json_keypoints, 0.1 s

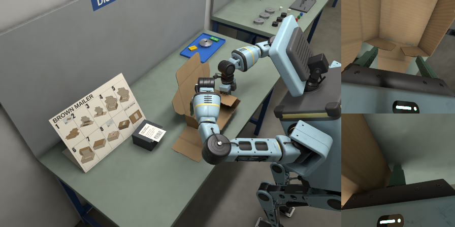R 508 -44 23, -24 3 -97, 4 -100 -4, 0. L 518 242 118, 1 0 -100, -100 -7 -1, 104. Base. Camera 82 1071 1102, 42 -55 -72, -81 -59 -2
{"right": {"points": [536.3, -47.4, 139.9, 507.1, -33.7, 23.8, 508.0, -53.7, 23.0]}, "left": {"points": [516.8, 241.8, 237.6, 456.1, 237.8, 117.0, 579.8, 246.6, 118.2]}, "base": [0.0, 0.0, 0.000]}

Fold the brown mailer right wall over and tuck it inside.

{"right": {"points": [538.9, -42.8, 126.3, 505.3, -34.7, 11.0, 506.3, -54.7, 11.0]}, "left": {"points": [518.2, 243.2, 224.6, 454.9, 239.7, 104.3, 582.5, 249.2, 104.9]}, "base": [0.1, 0.0, 0.000]}
